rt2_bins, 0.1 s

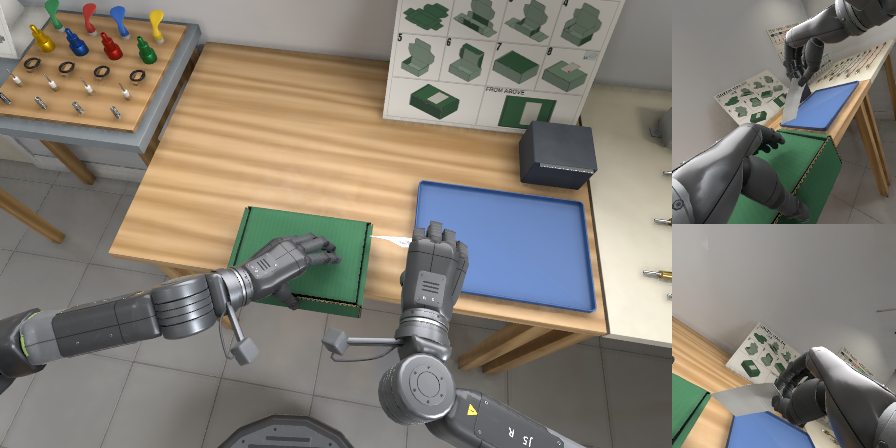R 472 -261 973, 70 -15 -70, 69 -14 71, 7, tips 16 34 124, 21 56 125, 4 56 125, -12 51 120, -27 55 109. L 443 -95 878, 14 -42 -90, -68 62 -39, 92, tips 16 7 125, 21 -99 126, 4 -100 125, -12 -100 122, -28 -99 105. Base. Camera 213 -151 1528, 46 3 -89, 4 -100 -1

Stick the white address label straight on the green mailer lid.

0 128 128 128 128 128 128 237 129 128 127 128 128 128 128 128 128 128 128 128 128 128 128 132 127 128 128 128 128 15 128 128 128 128 128 128 128 128 128 128 128 128 128 128 128 128 128 128
